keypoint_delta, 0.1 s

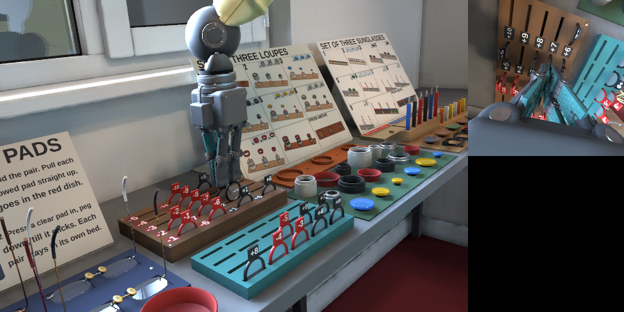R -33 238 671, 0 100 0, 70 1 -72, 3. Camera 294, -2 30 96, 100 8 0

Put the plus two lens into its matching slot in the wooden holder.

R499504500504499496498499502
